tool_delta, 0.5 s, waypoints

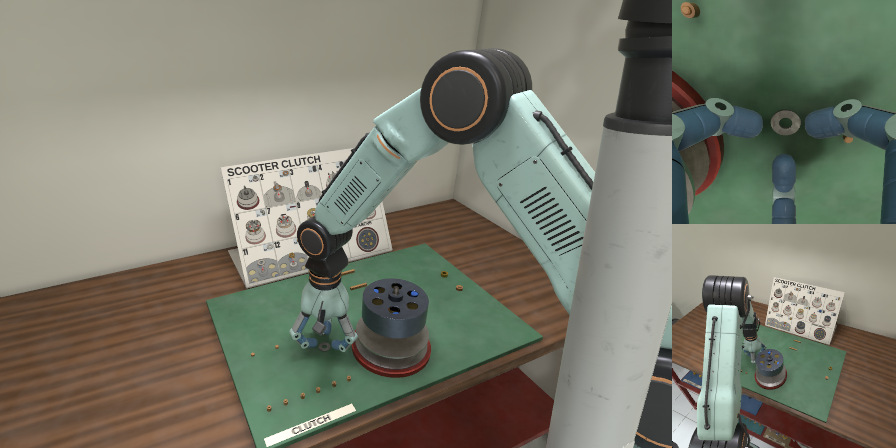R -14 625 657, 0 100 0, -82 0 58, 34, tips 0 -25 133, 22 13 133, -22 12 133. Base. Camera 654, 1 48 88, 100 -1 0

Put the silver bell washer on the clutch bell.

R499501517500500500494t500506500i496498500m504498500 B500500500
